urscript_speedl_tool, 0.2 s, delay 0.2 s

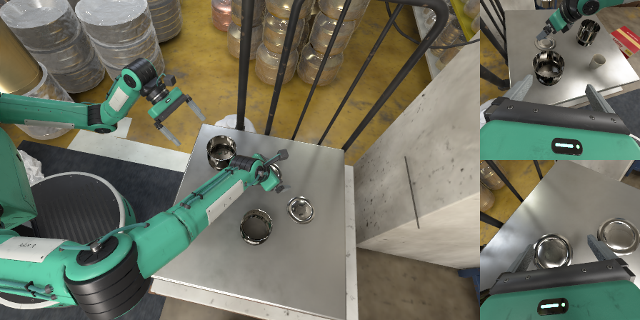R 150 730 364, 54 77 34, 54 0 -84, 110. L -134 627 464, 63 64 -43, -57 1 -82, 110. Camera 928, 3 87 49, 100 -4 0

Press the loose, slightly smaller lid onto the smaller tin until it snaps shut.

speedl(in_tool([0.050, 0.210, 0.024, -0.34, -0.10, 0.39]), a=5) # right
rq_move(0) # right
speedl(in_tool([-0.001, -0.003, 0.001, 0.00, 0.00, 0.00]), a=5) # left
rq_move(0) # left
